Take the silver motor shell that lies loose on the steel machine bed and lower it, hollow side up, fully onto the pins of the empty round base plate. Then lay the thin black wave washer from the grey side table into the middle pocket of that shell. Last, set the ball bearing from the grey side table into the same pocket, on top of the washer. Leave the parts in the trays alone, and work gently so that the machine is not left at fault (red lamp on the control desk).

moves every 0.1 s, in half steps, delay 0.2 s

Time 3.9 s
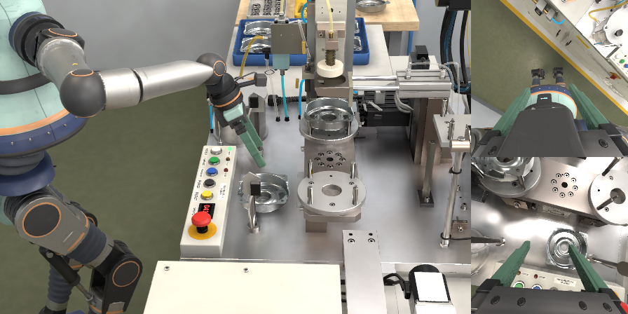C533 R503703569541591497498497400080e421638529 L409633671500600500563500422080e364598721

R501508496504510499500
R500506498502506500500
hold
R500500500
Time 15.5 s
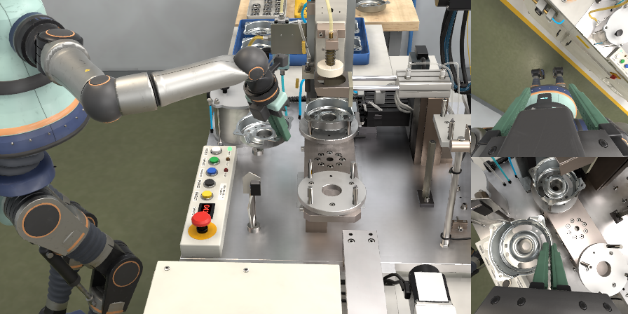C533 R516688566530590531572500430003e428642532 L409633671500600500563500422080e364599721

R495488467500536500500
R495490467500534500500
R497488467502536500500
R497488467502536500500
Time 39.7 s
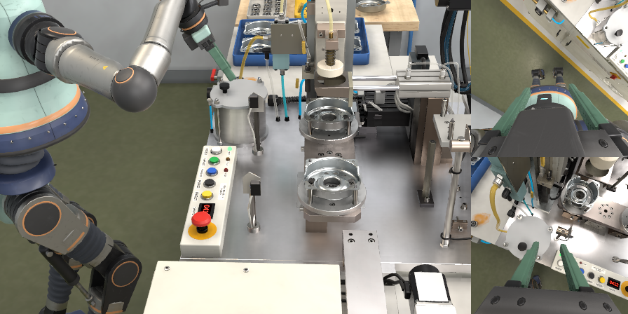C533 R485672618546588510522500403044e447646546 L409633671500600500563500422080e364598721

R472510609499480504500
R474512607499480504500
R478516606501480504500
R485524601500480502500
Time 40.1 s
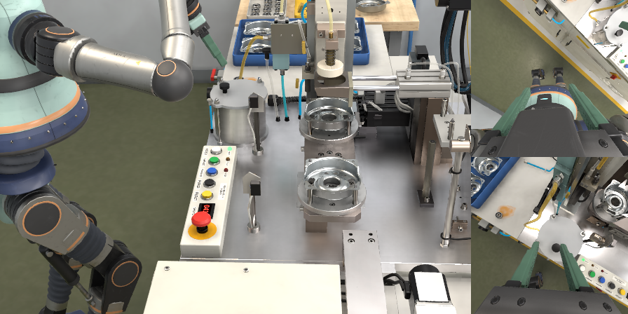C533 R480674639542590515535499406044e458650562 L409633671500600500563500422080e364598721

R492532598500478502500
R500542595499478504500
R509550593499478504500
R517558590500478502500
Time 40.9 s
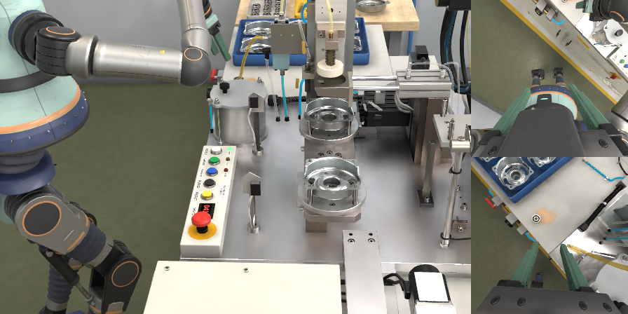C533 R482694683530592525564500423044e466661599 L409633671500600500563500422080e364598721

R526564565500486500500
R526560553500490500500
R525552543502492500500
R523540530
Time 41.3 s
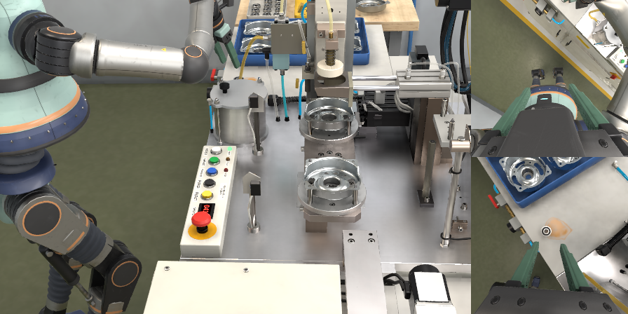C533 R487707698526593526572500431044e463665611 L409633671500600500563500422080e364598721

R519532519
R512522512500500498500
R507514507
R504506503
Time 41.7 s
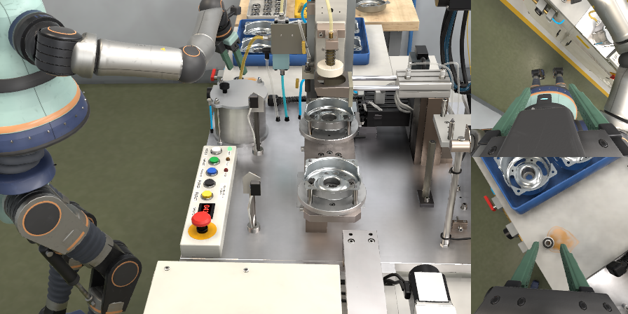C533 R490715703525593527574500432044e462667616 L409633671500600500563500422080e364598721

hold
hold
R502506502
R503512505
R503520507500498500500
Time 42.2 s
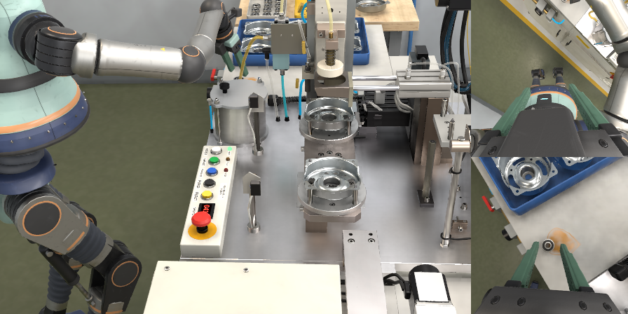C533 R491715703526593528573500432044e461668617 L409633671500600500563500422080e364598721

R503524509
R501520504
R500512502
hold
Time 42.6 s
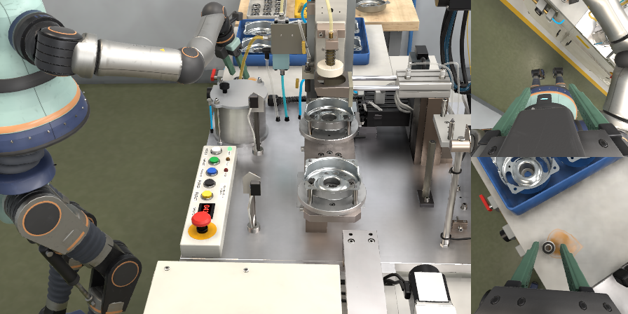C533 R492720705525593528574500433044e460669618 L409633671500600500563500422080e364598721

hold
R500500500500500500460
R500500500500500500460
R500500498500500500460
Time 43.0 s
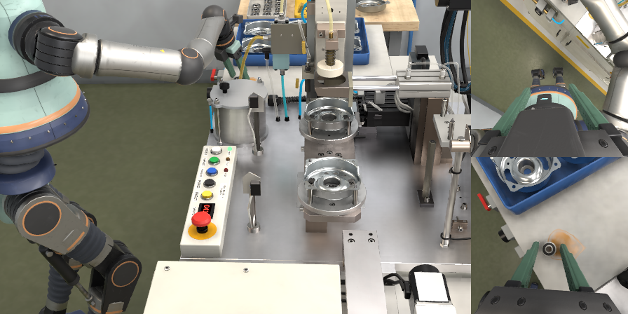C533 R491721705525593528574500433044e460670618 L409633671500600500563500422080e364598721

R500500500500500500467
hold
R500500500
hold
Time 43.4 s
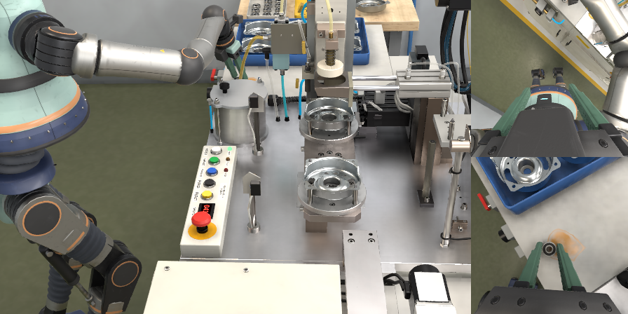C533 R492721705525593528574500433029e460670618 L409633671500600500563500422080e364598721

hold
R500496500
R498488498
R495476493
R490466488
R483452479500502500500
R481442466500504502500
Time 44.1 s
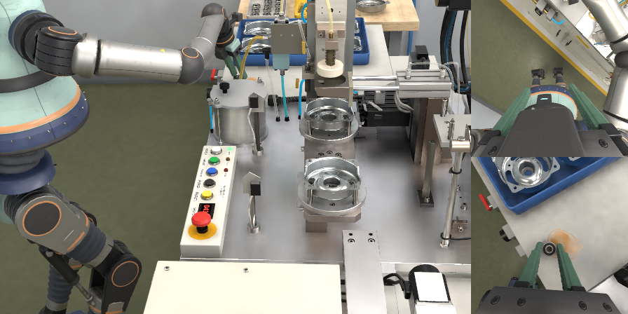C533 R491717704526593528574500433029e461668616 L409633671500600500563500422080e364598721

R478434452500508502500
R476430439500512502500
R476428427500514500500
R477430419498518502500
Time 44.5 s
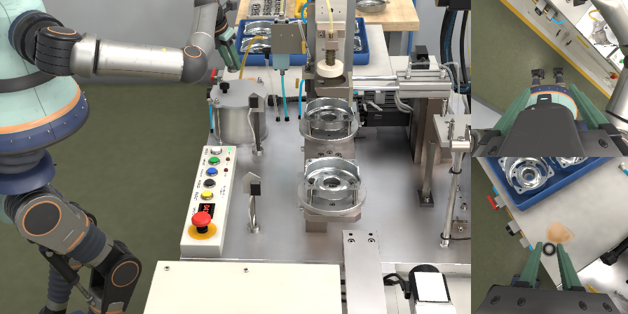C533 R486704695527593527571500429029e465664607 L409633671500600500563500422080e364598721

R480432412498520502500
R481434408500522502500
R483438406500524502500
R490442405498524502500e498468437
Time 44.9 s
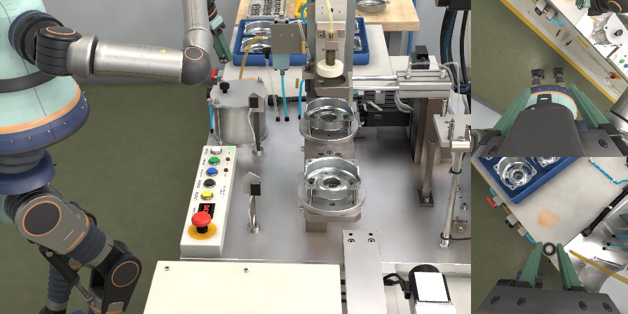C533 R482689677530592523561500421029e466658593 L409633671500600500563500422080e364598721

R496452402498522502500e492456426
R501462397498522502500e484462414
R508470394500522502500
R514478391500522500500
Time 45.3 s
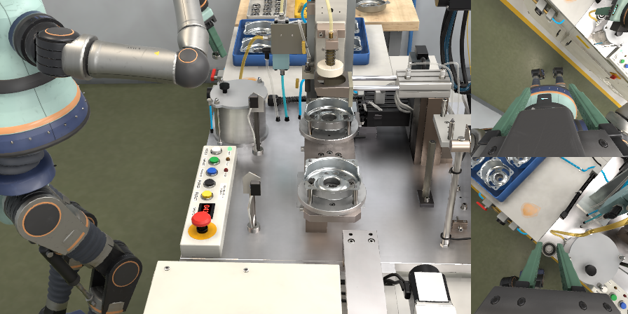C533 R480678656534592518546500411029e464651577 L409633671500600500563500422080e364598721

R519484390498522500500
R523488388498522500500
R523492386498520502500
R524492384500520502500
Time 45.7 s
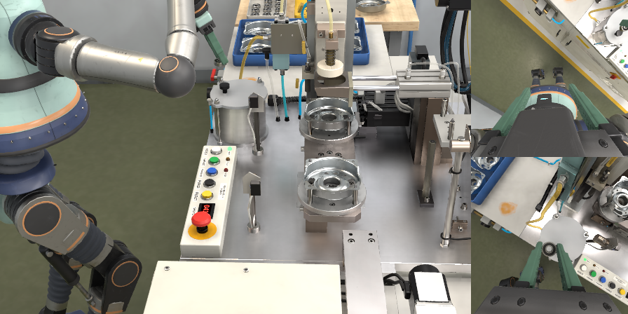C533 R483674632536593512531500405029e455648557 L409633671500600500563500422080e364598721

R525490387500522500500
R525492387498522498500
R529494389498522498500
R534496392498522500500
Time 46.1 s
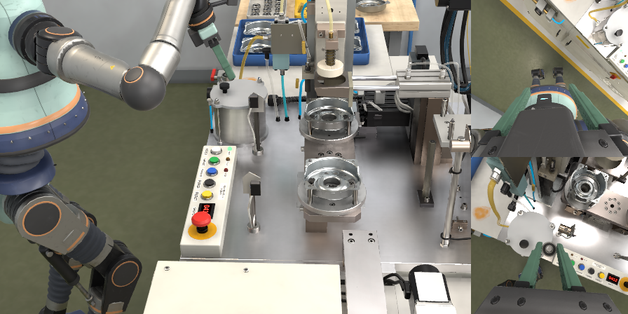C533 R488672607537593506516500401029e440643540 L409633671500600500563500422080e364598721

R542500396498522500500
R549502399500522500500
R559506404500522500500
R565510405498522500500
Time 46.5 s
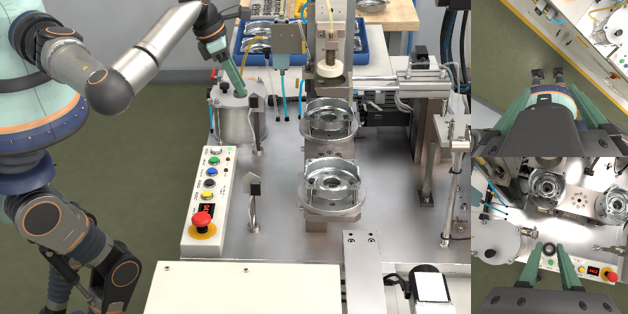C533 R496672584537593500500500400029e429639532 L409633671500600500563500422080e364598721

R570514410498522498500e508506503
R573514413498522498500e524512512
R575514413498524498500
R575516415498522498500
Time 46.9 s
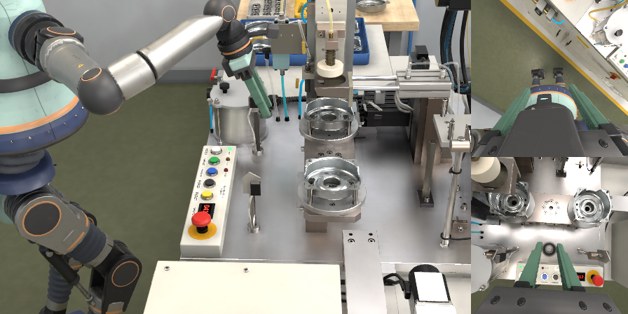C533 R511675564536593494483501401029e431640533 L409633671500600500563500422080e364598721

R572518419498520498500
R568522422498520498500
R560530431496516499500
R552534444496512499500
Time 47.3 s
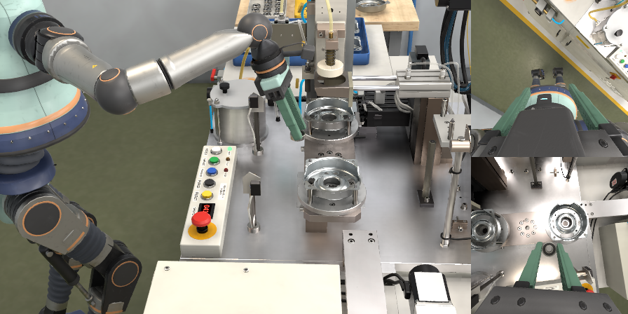C533 R527678546535593489467501405029e439643539 L409633671500600500563500422080e364598721

R540538458498508498500
R528538468498504498500
R517534481
R512530492
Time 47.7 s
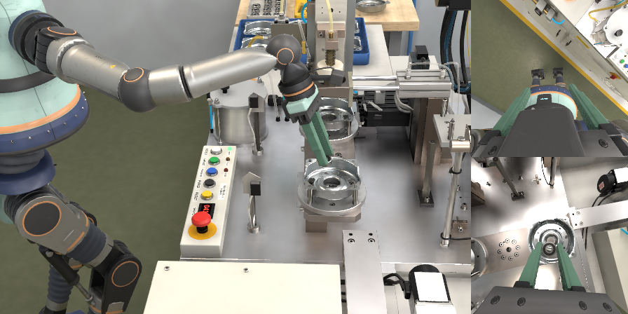C533 R536686534534593485460500409029e446646545 L409633671500600500563500422080e364598721

R504522499
R502512500
R500504500
hold
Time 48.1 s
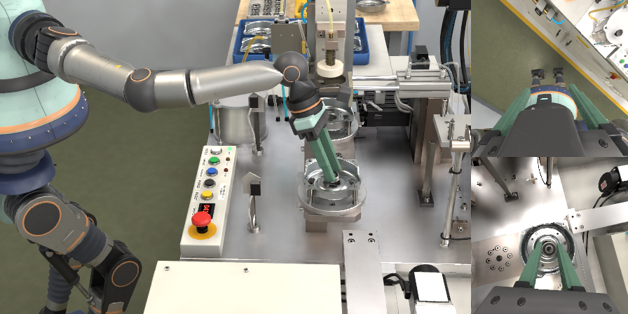C533 R538692532534593484459499409029e447647546 L409633671500600500563500422080e364598721

hold
hold
R502502502
R503504505
R503506505
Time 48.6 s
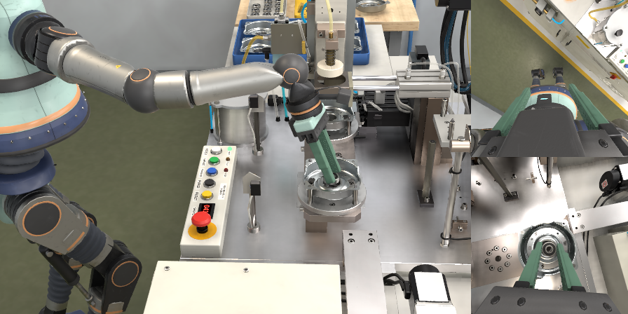C533 R539692532534593485460500409029e447647546 L409633671500600500563500422080e364598721

R502506502
R500504500
R498504500
R498504500
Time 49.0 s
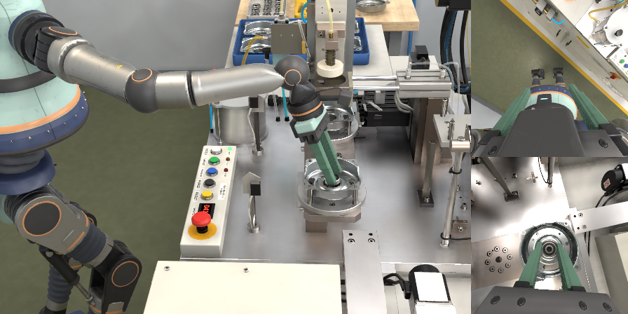C533 R539694533534593485460500409029e448647547 L409633671500600500563500422080e364598721

R500504500
R500504500
R500504500
hold
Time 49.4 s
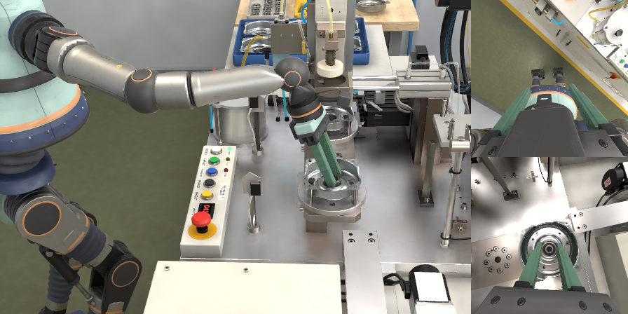C533 R539695533534593485460500409029e447647546 L409633671500600500563500422080e364598721

hold
hold
R500500500502500500514
R500500500502500500511
hold
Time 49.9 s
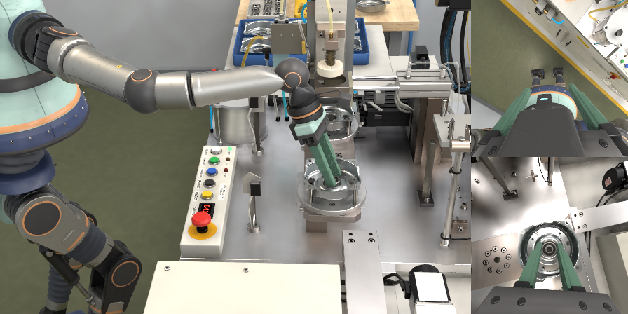C533 R539695533534593485459500409030e447647546 L409633671500600500563500422080e364598721

hold
R500496500
R500490500
R498478502
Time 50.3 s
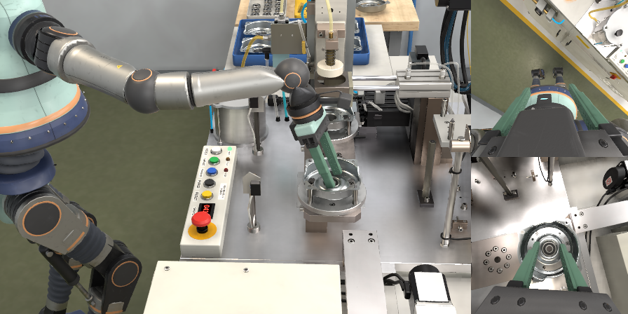C533 R539695533534593485460500409040e447647546 L409633671500600500563500422080e364598721

R493464503
R485452508
R469444515
R454442523
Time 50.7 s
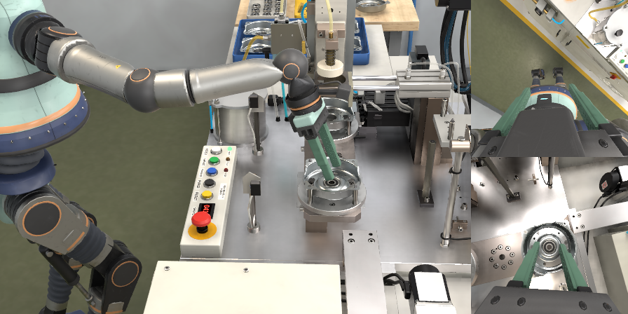C533 R537687534534593485460500409040e446646545 L409633671500600500563500422080e364598721

R440444529
R434450529
R440458529
R451468524e475494482
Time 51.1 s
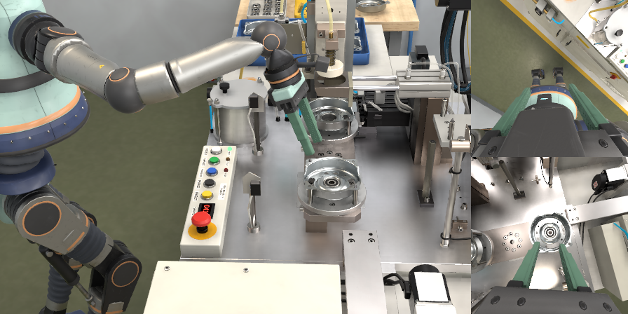C533 R525675539535593484460500409040e437641537 L409633671500600500563500422080e364598721

R469480517
R482490509
hold
hold
